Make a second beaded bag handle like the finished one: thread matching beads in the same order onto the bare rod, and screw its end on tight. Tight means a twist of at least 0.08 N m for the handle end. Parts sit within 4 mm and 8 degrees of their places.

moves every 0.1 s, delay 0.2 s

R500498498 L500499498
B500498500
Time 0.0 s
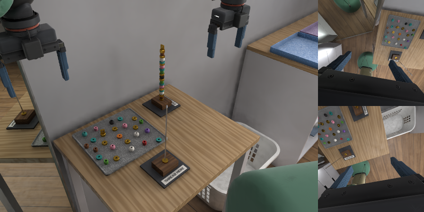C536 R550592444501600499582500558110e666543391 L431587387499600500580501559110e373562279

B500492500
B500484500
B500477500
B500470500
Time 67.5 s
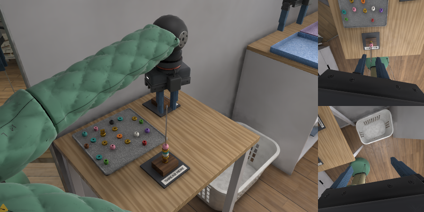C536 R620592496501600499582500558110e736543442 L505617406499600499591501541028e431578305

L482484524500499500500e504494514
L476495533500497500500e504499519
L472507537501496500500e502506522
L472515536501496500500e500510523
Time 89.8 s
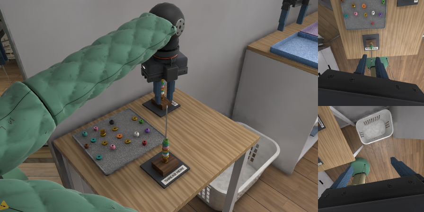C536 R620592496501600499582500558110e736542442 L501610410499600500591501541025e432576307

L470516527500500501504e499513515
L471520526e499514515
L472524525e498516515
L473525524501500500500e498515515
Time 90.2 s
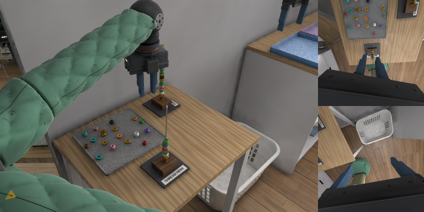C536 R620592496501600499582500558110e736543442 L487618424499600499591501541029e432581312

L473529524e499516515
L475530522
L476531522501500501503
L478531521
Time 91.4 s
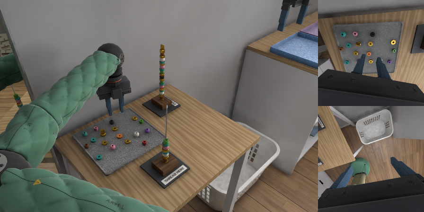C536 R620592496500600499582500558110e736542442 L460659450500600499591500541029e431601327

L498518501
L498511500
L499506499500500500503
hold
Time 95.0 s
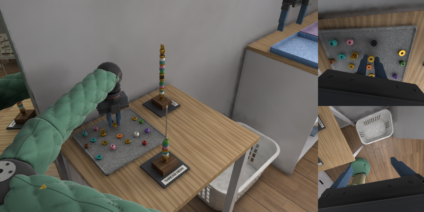C536 R620592496501600499582500558110e736543442 L459669452499600500591501541020e431606328

L513452487e501481496
L515456485e501484496
L517456483500500500500e502483495
L518458481e502484494
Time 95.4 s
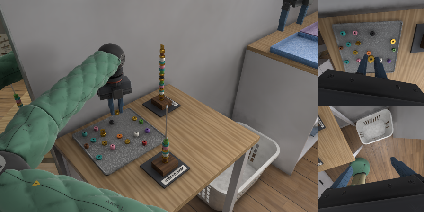C536 R620592496500600499582500558110e737543442 L465647446499600500591501541020e431596324

L521458478e501485493
L522459477e501484493
L523464476e501486493
L525465475e502487493
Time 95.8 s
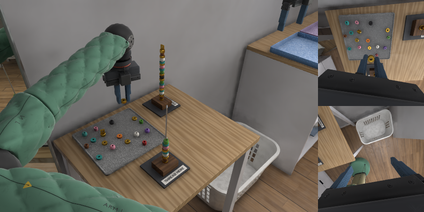C536 R620592496500600499582500558110e736543442 L473632438499600500591501541020e431588319

L526466473e502486492
L526469472
L527470471
L529473471
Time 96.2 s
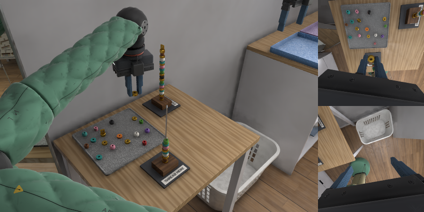C536 R620592496500600499582500558110e736543442 L484618427499600500591501541020e431582313

L531478470e502488493
L531483469e502489493
L528491471e501494494
L525498475
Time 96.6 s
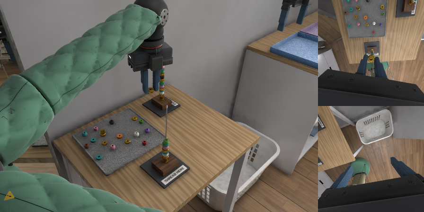C536 R620592496500600499582500558110e736543442 L499608413499600500591501541020e432576308

L518506482
L510511489
L505510493
L502506496
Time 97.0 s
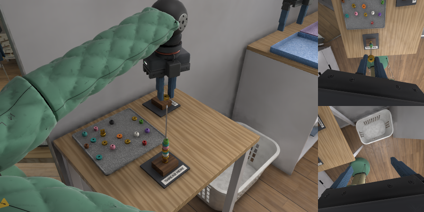C536 R620592496501600499582500558110e736543442 L505611407499600500591501541020e432576306

L500502498
hold
hold
hold
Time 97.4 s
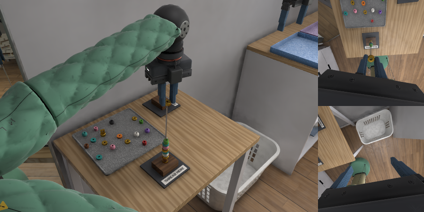C536 R620592496501600499582500558110e736543442 L506613406499600500591501541020e431577305

hold
L500500498
hold
L500500498
L499500499
L499501499
L500502498
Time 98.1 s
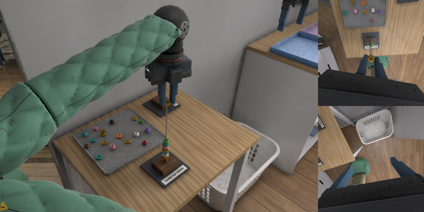C536 R620592496501600499582500558110e736543442 L506613406499600500591501541020e431577305

L500503498
L500503499
L500503499
L500503498
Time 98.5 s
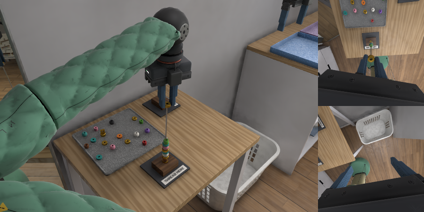C536 R620592496501600499582500558110e736543442 L505615406499600500591501541020e431578305

L499503498
L499503499
hold
hold
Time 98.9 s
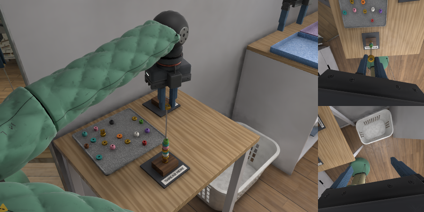C536 R620592496501600499582500558110e736543442 L505616406499600500591501541020e431579305

L500499498
hold
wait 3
L500499499500500500509
hold
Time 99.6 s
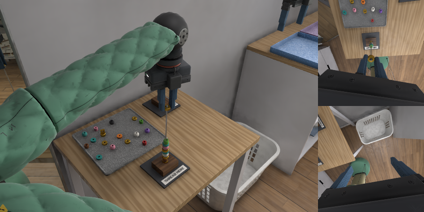C536 R620592496501600499582500558110e736543442 L505617406499600500591501541020e431579305

hold
hold
hold
hold
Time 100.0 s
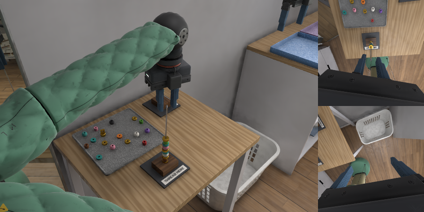C536 R620592496501600499582500558110e736543442 L505617406499600500591501541029e431579306

hold
L500493499
L498487500
L492482507e503493505
L485482515
L477489523500498500500
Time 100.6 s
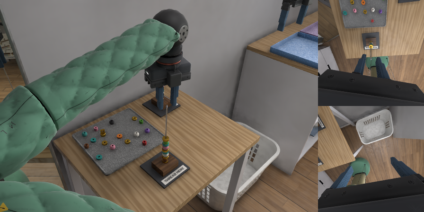C536 R620592496501600499582500558110e736543442 L505614407499600500591501541029e432577306

L471501529500497500503
L468511532500497500500e500508517
L468516532501496501500e500509517
L470520531501496501497e500512518
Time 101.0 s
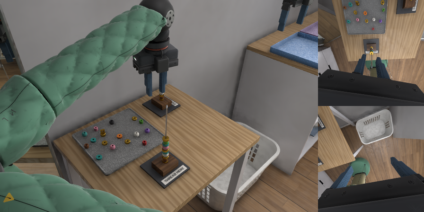C536 R620592496501600499582500558110e736543442 L494611418500600499590501544032e432578311

L472523529501497500500e500514519
L471525528501497500500e500515519
L472527527501496501497e500515519
L473529526500496501500e501516520
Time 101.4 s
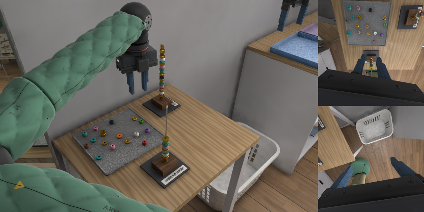C536 R620592496501600499582500558110e736543442 L481621432500600499587500549029e432583317

L474531526500496500500e501517521
L476532525501497500500e501517520
L476534524501497501500
L478535522501496501500
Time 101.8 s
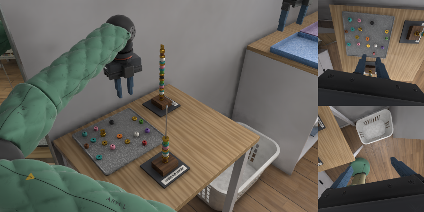C536 R620592496501600499582500558110e736542442 L470634445500600499584501554028e432589324

L479536521501496500500
L481538519501497500500e504520521
L483538516501497501500e504518519
L487534512501496501500e503518516
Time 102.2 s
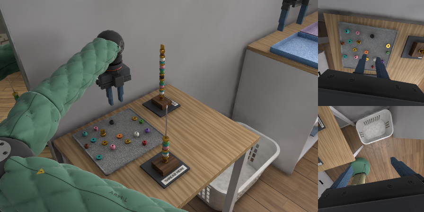C536 R620592496501600499582500558110e736543442 L460650455500600499581500558028e433597331

L491530508500496500500e503517515
L494527505500497500500e502516511
L496520503501498501500
L498512501
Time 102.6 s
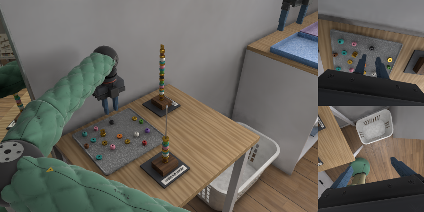C536 R620592496501600499582500558110e736543442 L455665460500600499578501562028e434603335

L500506499
L500501499
hold
hold
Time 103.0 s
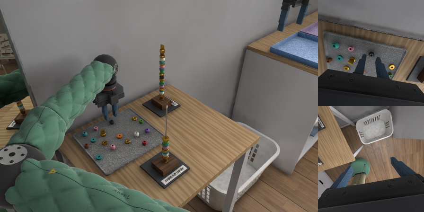C536 R620592496500600499582500558110e737543442 L454670461499600500577501563028e434605336

hold
L500503499
L501508499
L501513499
L501514499
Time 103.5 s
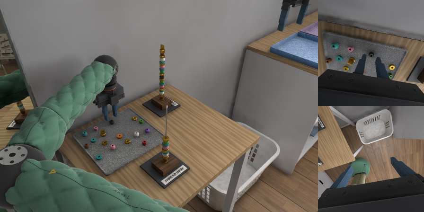C536 R620592496500600499582500558110e737543442 L454672461499600500577501563028e434606336

L501510499
L500505499
hold
hold
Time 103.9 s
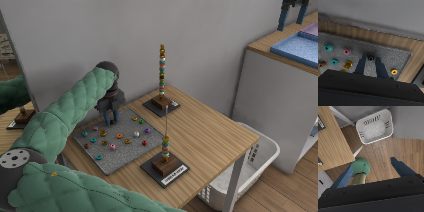C536 R620592496501600499582500558110e736543442 L455677461499600500577501563028e434609336

L500498498500500500497
hold
L500499499500500500497
hold
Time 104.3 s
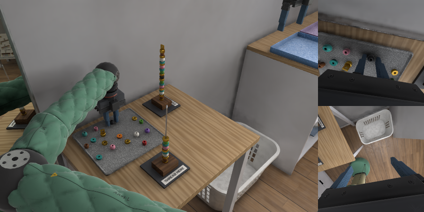C536 R620592496501600499582500558110e737543442 L455677461499600499577501563025e433609336

L500499499500500500497
hold
L500498499500500500497
hold
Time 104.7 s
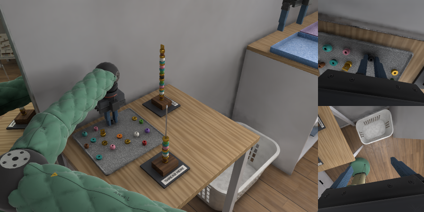C536 R620592496501600499582500558110e737543442 L455677461499600499577501563019e434609336

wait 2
L500493498
L500486498e502495504
L501477497e502491503
L504469495e501489500
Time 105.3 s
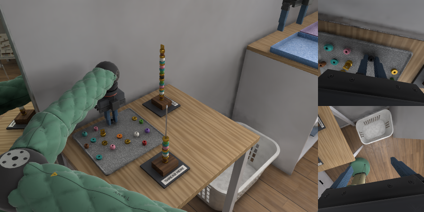C536 R620592496501600499582500558110e736543442 L455674461499600499577501563019e434607336

L507461492500501499500e501486498
L509456489500502499500e501483496
L512457485500503500500e500485495
L516456483500504500500e500483494
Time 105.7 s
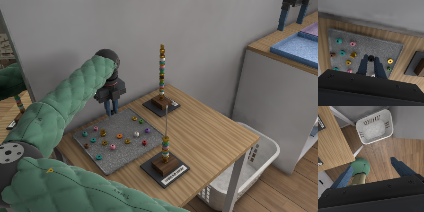C536 R620592496501600499582500558110e736543442 L457660458499600500578501562019e433600333

L517460480500504500500
L518460478500503500500
L519461478500503500500
L521463477500504499500e501485492
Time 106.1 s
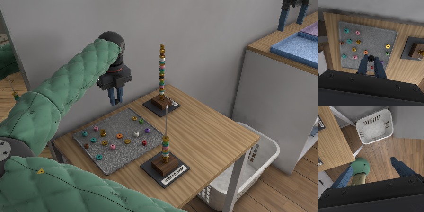C536 R620592496501600499582500558110e736543442 L466640449499600500582501558019e432592327

L522464475499504499500
L523465473499503500500
L524468472500503500500
L525470472500504499500
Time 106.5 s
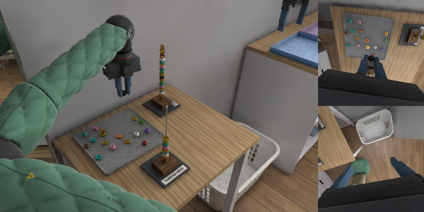C536 R620592496501600499582500558110e736543442 L474627440499600500584501554019e432585321

L526472471499504499500e501488490
L528474470499504500500e502487490
L529476468500503500500e501489490
L530478467500503500500e500492489
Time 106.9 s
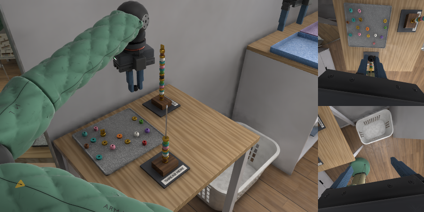C536 R620592496501600499582500558110e736543442 L485615428499600500587501548019e432580314

L529483467500504499500e500493491
L529488467499504499500e500495491
L526493471499503499500
L523501475500503500500
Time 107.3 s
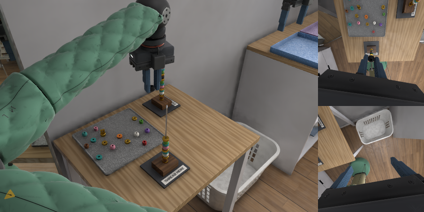C536 R620592496500600499582500558110e736543442 L498608414499600500590501544019e432575308

L516506482
L509510488
L504509494
L501506497499500499500
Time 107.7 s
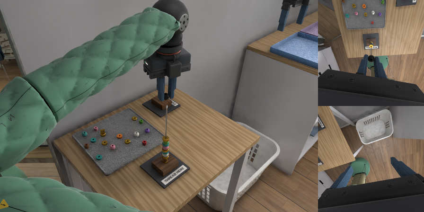C536 R620592496500600499582500558110e736543442 L505610406499600500591501541019e432576305

hold
L500500499
hold
hold
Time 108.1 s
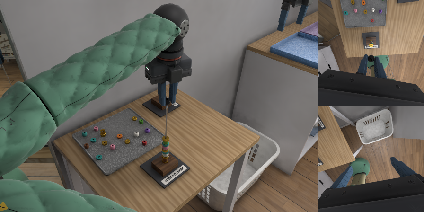C536 R620592496500600499582500558110e736543442 L506612406499600499591501541019e432577305

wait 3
L500499498
hold
L499499498
hold
hold
L500499498
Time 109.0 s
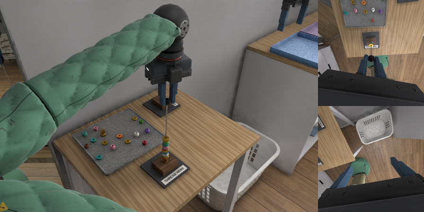C536 R620592496501600499582500558110e736543442 L505612405499600499591501541019e431577305

L500500498
L500501498
L500501498
L500502498
L500502499
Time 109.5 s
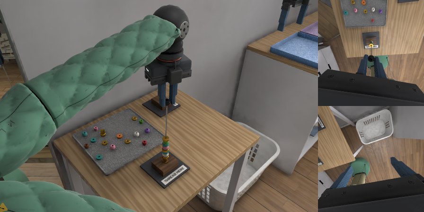C536 R620592496501600499582500558110e736543442 L506613405499600499591501541019e431578305

L500503499
L500503499
L500503498
L500503498
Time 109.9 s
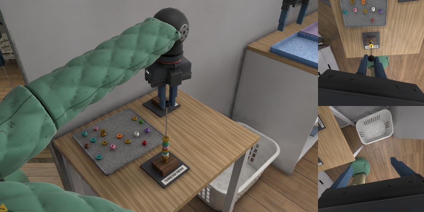C536 R620592496501600499582500558110e736543442 L506615405499600499591501541019e431578305

L500503499
L500503499
L500503499
L500503498
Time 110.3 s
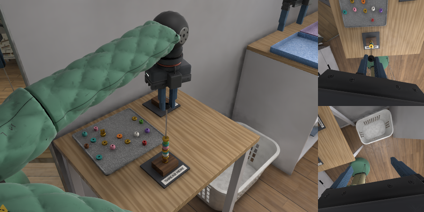C536 R620592496501600499582500558110e736543442 L506617405499600499591501541019e431579305

L500503498
L499502498e500500501
L499501499
hold
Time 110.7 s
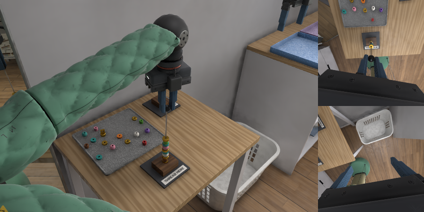C536 R620592496501600499582500558110e736543442 L505618405499600499591501541019e431580305

hold
hold
L500499498501500500509
hold
hold
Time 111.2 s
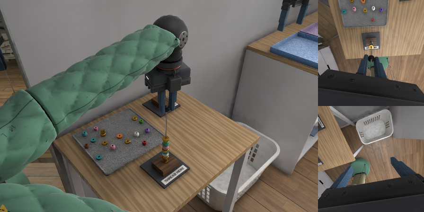C536 R620592496501600499582500558110e736543442 L505618405499600500591501541019e431579305

hold
hold
hold
L500493499
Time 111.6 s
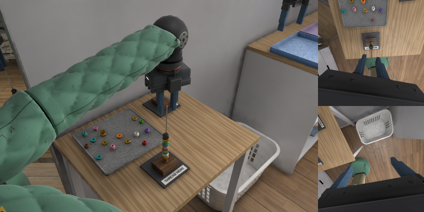C536 R620592496501600499582500558110e736543442 L505618405499600500591501541028e431580305

L499486500
L495478503
L488476508
L478489516
